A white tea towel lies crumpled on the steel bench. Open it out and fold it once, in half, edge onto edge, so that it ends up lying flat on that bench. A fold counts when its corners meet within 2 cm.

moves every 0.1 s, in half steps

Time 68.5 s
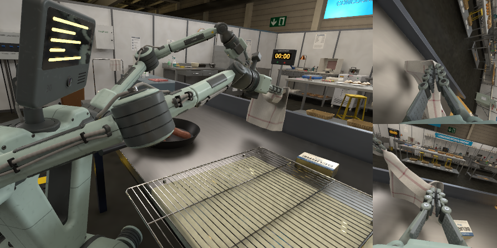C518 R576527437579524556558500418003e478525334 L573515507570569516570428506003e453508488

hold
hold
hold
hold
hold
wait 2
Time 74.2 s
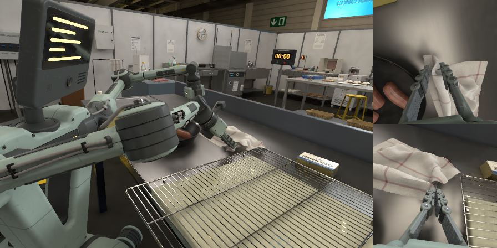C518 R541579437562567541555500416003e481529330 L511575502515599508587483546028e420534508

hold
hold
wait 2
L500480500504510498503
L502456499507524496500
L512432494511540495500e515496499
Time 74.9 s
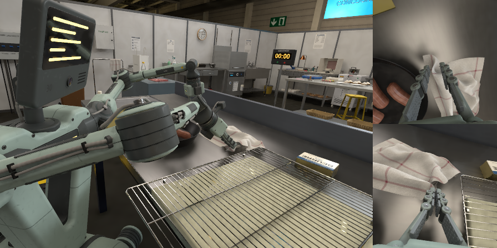C518 R541579437562567541555500416003e481529330 L511570502517598510590481538028e420534508

L529422487513552495500e523474493
L551436476515556494500e538464487
L570452466515556494500e552472487
L579464462514554493500e556468482
L585468459514554493500
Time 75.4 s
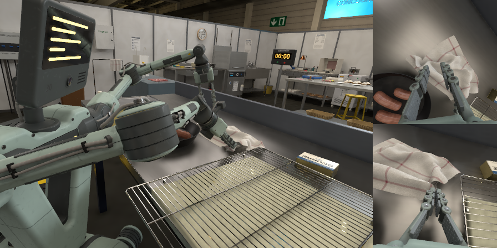C518 R541579437562567541555500416003e481529330 L526554495527596511596475486031e432525504

L584472450515556490500
L583478442515556490500
L576488438516560492500
L570498435517564494500
L563508430517566494500
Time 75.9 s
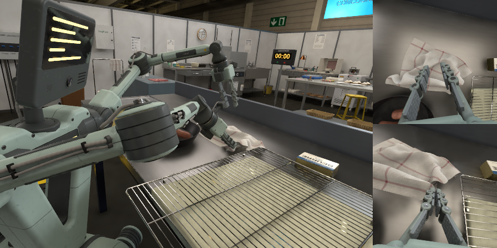C518 R541579436562567541555500416003e481529330 L548549480537593508571478433031e445513495

L560514424519566493500
L556520420520566494500
L552524417520566494500
L550524418518566495500
L548522423516562496500
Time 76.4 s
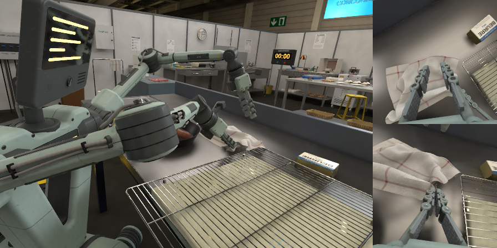C518 R541579437562567541555500416003e481529330 L563554458542591500516492402031e458509487

L538520438513548495500
L527514457509534495500e527508486
L513506478504518498500
hold
L499500498499502498500
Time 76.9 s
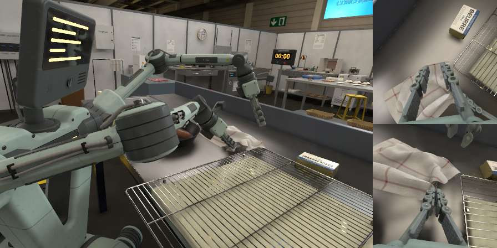C518 R541579437562567541555500416003e481529330 L570557448543590495489500401031e465509482

L500500500
hold
L500502500500498500513
L502504499497486504500
L504506498495470507500
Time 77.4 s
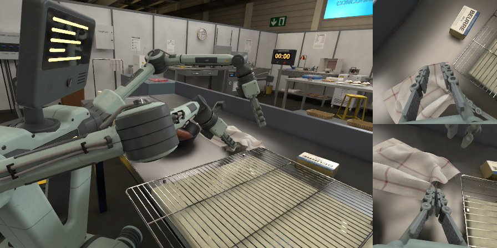C518 R541579437562567541555500416003e481529330 L570557448543590496492499400032e465509482

L505512497490454512500
L504514495488442515500
L504516495487434518500
L506516495489432517500e540496455
L506514495489434517500e543512465
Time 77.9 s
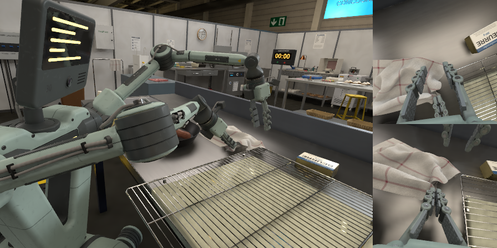C518 R541579437562567541555500416003e481529330 L571561447530595505542491409044e473504470

L506516495486434516500e542518467
L505516493486432516500e542522467
L504516494489432517500e540520464
L504516495489432517500
L504518495488436515500
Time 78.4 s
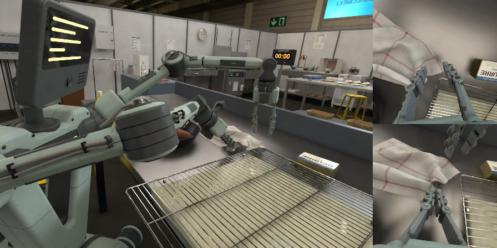C518 R541579437562567541555500416003e481529330 L573566445508600505592495461044e485510460

L504530495489448513500
L504544495493464508500
L504552498497482504500
L502552499
L500544500500500500500
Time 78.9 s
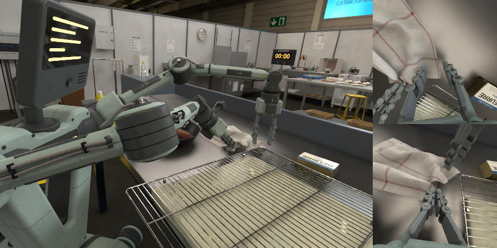C518 R541579437562567541555500416003e481529330 L573576444500600500600500490044e490515458

L500532500
L500518500
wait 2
L500500500
hold
L500500500500500500460
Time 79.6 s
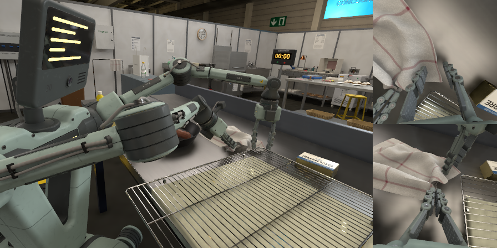C518 R541579437562567541555500416003e481529330 L573582444500600500599500490044e490516458

L500500500500500500460
L500500500500500500460
hold
L500500500500500500464
hold
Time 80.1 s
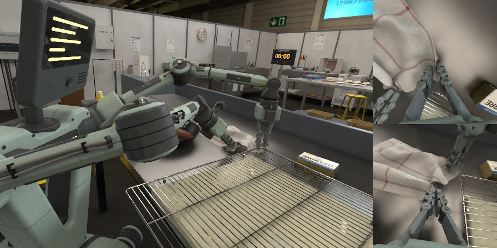C518 R541579437562567541555500416003e481529330 L573582444500600500599500490003e490516458

hold
hold
hold
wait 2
R503494501 L505478506499494489500
R507486501502498499500 L514454515500486478500e472476528
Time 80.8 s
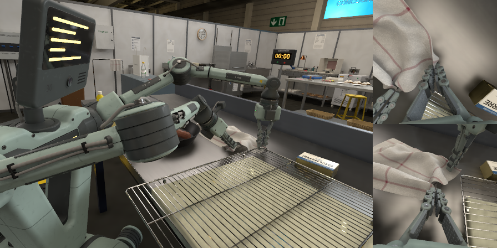C518 R541579437562567541555500416003e481529330 L574582444501600500600499491002e488515460

R507480501501496497500 L527442527501478468500e464474534
R509482500501496497500 L539444536502470461500
R513484503 L548460550504458455500
R515486503504498498500 L555478559505450453500e472488528
R518494504 L554494558507450456500e485500519
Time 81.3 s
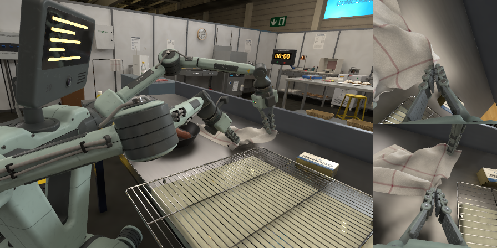C518 R544574437562565543557500418003e481529329 L584568455535593509591464519002e479509468

R520502503502498499500 L552506552505456461500
R519504506 L547514548506464468500
R519506506500498500500 L542520542505470475500e513510491
R513508504 L536522535504476478500e517520498
R508506503 L531520529504482482500e514516497
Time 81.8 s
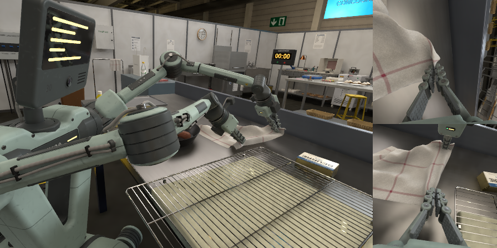C518 R550575439562564545559501419002e481532332 L597572469555577531562437547002e481511467

R504502500 L515512517503490489500
hold
hold
R494500501498498501500
hold
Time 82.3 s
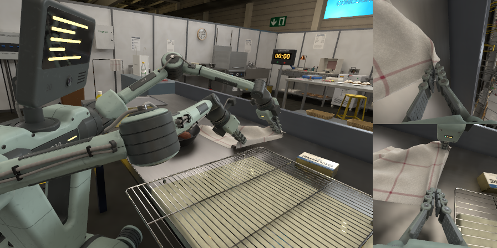C518 R551575439562564545559500419002e481532332 L599574471557575534557434549002e482512467

hold
R493486504503498496500 L498482510499498498500
R488468508505496493500 L490460516498496496500
R483448515508492489500 L482436523497496495500
R481432521511490487500 L476424528495496496500
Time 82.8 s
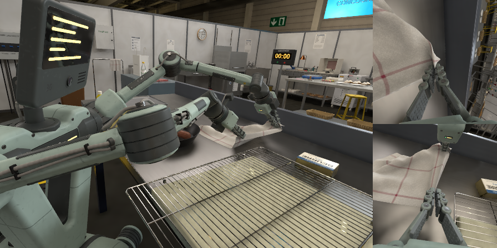C518 R550568441564558550561500421002e481530331 L596565474558574534555433551002e478509470

R477428525514488484500e493474486 L473420532495496496500
R477428530514488484500e492476488 L471422535495496496500
R476430532512488485500e494482496 L466424540495496496500
R474432536513488486500e494484501 L464426543495496496500
R471438540512488489500 L461432547494494496500
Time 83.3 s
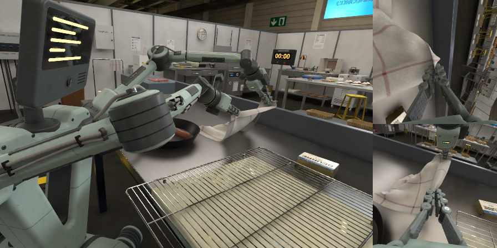C518 R543549450565542564570500428002e479524329 L588544484561573532549434556002e467505477

R470440542511488490500 L461434551494494496500
R469442545511488490500 L462438553495494496500
R467446546511490490500 L460440554495494496500
R466448544511490490500 L460440554494496496500
R469450541509490491500 L463444550494496496500
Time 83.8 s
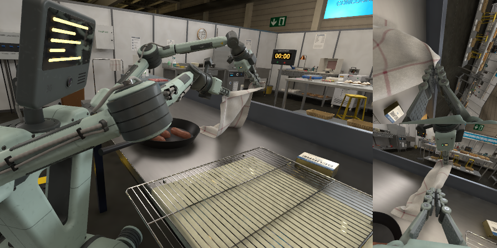C518 R534533462561529574577500436002e477522334 L576527499562572531544435562002e456504484

R476464532508492494500 L471456540496496497500
R486476521505494497500 L481472528499496498500
R494488510504496498500 L493486513
L499496503
L500500500
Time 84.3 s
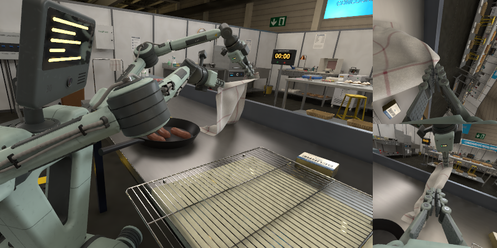C518 R530527467558524578580500440002e476521337 L572519505563571531541436564002e453504485

hold
hold
hold
hold
L500500500498500501500
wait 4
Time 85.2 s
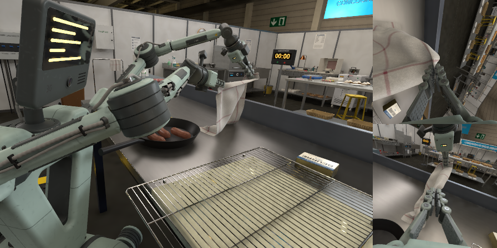C518 R530527467558524578580500440002e476521337 L572520505563572531542436565002e453504485

R496488502e495488503 L497494504502500490500e486514521
R492474506501498497500e492484502 L495488507501502479500
R488462511503496496500e493486504 L489482510499504471500
R488458511505496497500e492488502 L489480510500506469500
R490464507505496497500e493488504 L493484508500506473500
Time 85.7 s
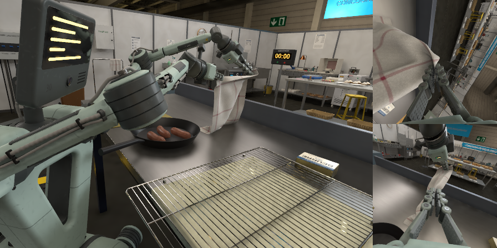C518 R528519469557521580581500442002e475518338 L570516507576558529530429563002e444512495

R494476505 L496488505500504482500
R496486502 L499494503500502491500
R497494499502500499500
hold
hold
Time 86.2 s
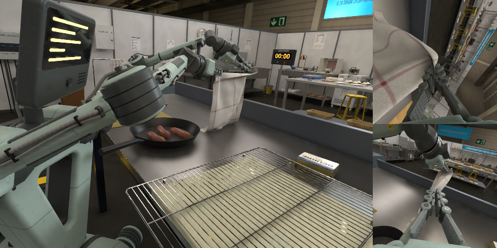C518 R527516470556519580582500443002e474517338 L569514508582551527525426563002e441516498

hold
hold
hold
hold
hold
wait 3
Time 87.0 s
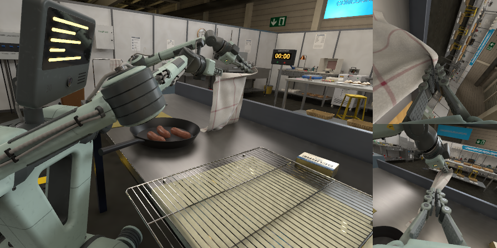C518 R527516470556519580582501443002e474517338 L569514508582551527525426563002e441516498

R506516490498502501500 L510514484
R513534478495506503500 L521530467503502501500
R520552465494510505500 L532546452
R524564459492512506500 L537556441504504503500
R525570458490512507500 L538562438506506504500
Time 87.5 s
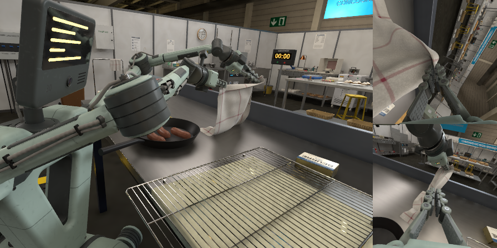C518 R531527463561525575578500437002e476520333 L575524498581552527527425561002e445514496

R525570458489514510500e508510480 L539564440507508505500
R525570458489514510500e506506486 L537566445508508507500
R526570459489514510500 L533566447509508509500
R526570462489514513500 L533568450512510510500
R526568462489514513500 L532568452512510510500
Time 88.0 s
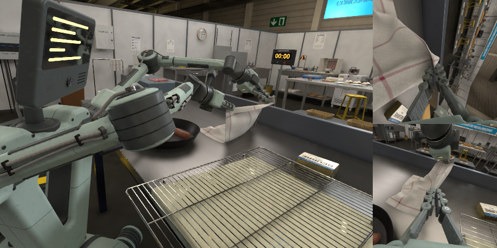C518 R540548450568539562568501426002e479524329 L587545481579556526539423550002e455510489

R523566466490512512500 L529566456510508511500
R518562470490510512500 L526562459510506511500
R519560475490508512500e504508503 L524558463508506512500
R516558478492508511500 L523556466508506512500
R515558481492508511500 L522558468508506512500
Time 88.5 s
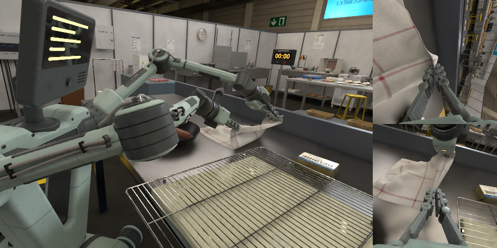C518 R545566443568551553561501421002e481528328 L594562470573563527550424541002e468508479

R517560480492508511500 L522560468508506512500
R517558480492508511500 L522558468508506512500e543516469
R514556479492508511500 L522556468510504511500e542530476
R511546483493506508500 L518548473507504510500e536528482
R510536488495504507500 L513536482505504506500
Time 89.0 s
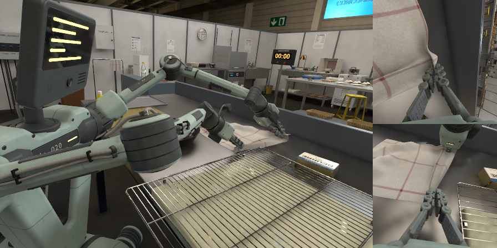C518 R549580438566560544555500417002e482534330 L600577462567568529560427533002e479514471

R504518494 L506518490
hold
L502502499
hold
L502502499501500502500
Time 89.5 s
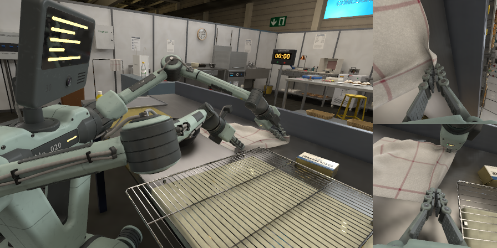C518 R550581437566561544555501416002e482534330 L600578461567568529560427532002e481514470

hold
hold
L501500502
R500508500498502501523
hold
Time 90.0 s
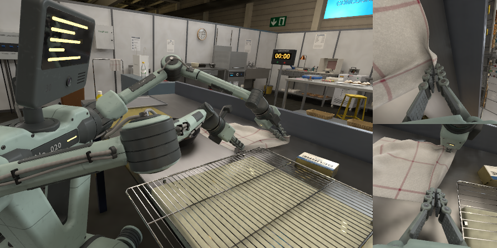C518 R550581437566561543554501416002e482534330 L600578461567568529561427532002e481514470

hold
hold
L500500500
R500498500
hold
hold
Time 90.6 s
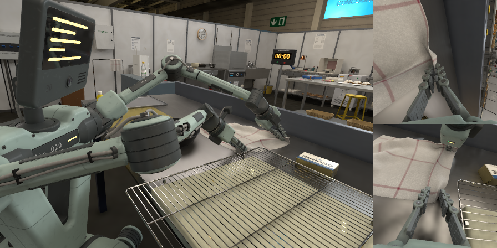C518 R550582437566562543554500416026e482535331 L600578461567568529561427532002e481514470

hold
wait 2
R490482494
R477462490500498500500
R459448494500496500500
R446446505501496497500 L499500498
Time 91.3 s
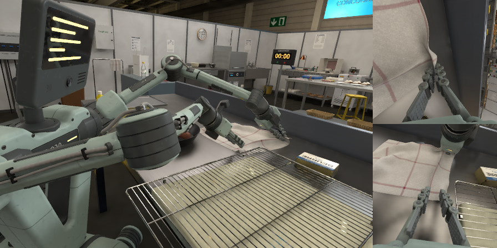C518 R544575436566561544556500417026e481530327 L600578461567568529561427532002e481514470

R434450525503492496500e487460497 L497502490499502503500
R429456537503490496500 L496502479
R442468532503492496500 L495502473497502504500
R462480522503494496500 L494502471498504505500
R481490512 L496504475498504505500
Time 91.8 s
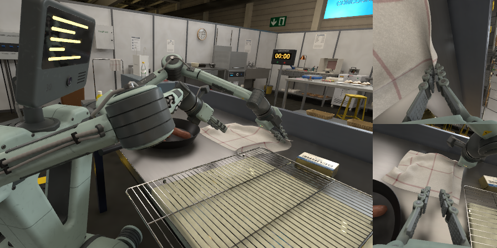C518 R529564443565557550561500421026e479522328 L599579456566571526563429531002e482513468

L498502479497502504500
L498502487499502503500
L500500496
hold
hold
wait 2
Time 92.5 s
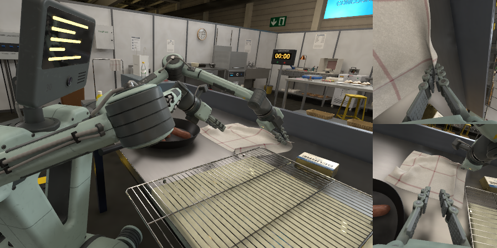C518 R528564443565557550561500421026e478522328 L599579453565572525565431531002e483513467

L500500500500500500528
hold
hold
hold
hold
hold
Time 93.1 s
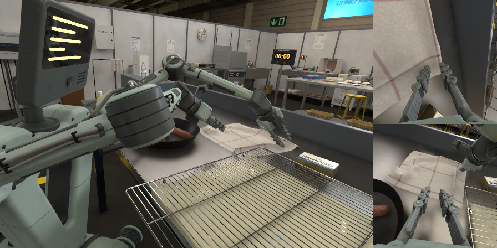C518 R528564443565557550561500421026e478522328 L599579453565572525565431531030e483513467

hold
hold
hold
hold
L492480497500500500524
L485458497
